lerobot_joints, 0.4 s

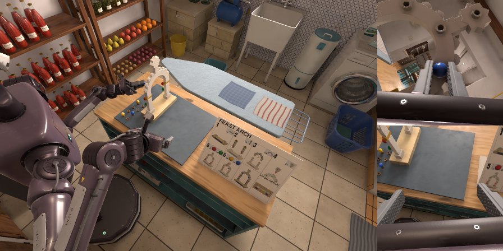R joints 59 105 -21 138 -61 25 -67, 412 -253 372, 58 41 -71, 57 -82 0, 110. L joints -3 -1 17 111 -48 8 -100, 563 153 257, 78 -53 33, -48 -16 87, 21. Torso joints 780. Base. Camera 254 -610 968, 39 44 -81, 80 -60 6
{"right_j1.pos": 59.3, "right_j2.pos": 104.5, "right_j3.pos": -21.4, "right_j4.pos": 137.7, "right_j5.pos": -61.2, "right_j6.pos": 25.2, "right_j7.pos": -67.4, "right_grip.pos": 100, "left_j1.pos": -3.4, "left_j2.pos": -1.2, "left_j3.pos": 16.6, "left_j4.pos": 111.5, "left_j5.pos": -47.7, "left_j6.pos": 7.6, "left_j7.pos": -99.7, "left_grip.pos": 19, "t1.pos": 780.4, "forward.pos": 0.0, "left.pos": 0.0, "turn_left.pos": 0.0}

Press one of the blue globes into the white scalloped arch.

{"right_j1.pos": 59.3, "right_j2.pos": 104.6, "right_j3.pos": -21.4, "right_j4.pos": 137.7, "right_j5.pos": -61.2, "right_j6.pos": 25.2, "right_j7.pos": -67.4, "right_grip.pos": 100, "left_j1.pos": -3.6, "left_j2.pos": -1.3, "left_j3.pos": 16.7, "left_j4.pos": 111.5, "left_j5.pos": -47.6, "left_j6.pos": 8.1, "left_j7.pos": -99.5, "left_grip.pos": 0, "t1.pos": 780.5, "forward.pos": 0.0, "left.pos": 0.0, "turn_left.pos": 0.0}
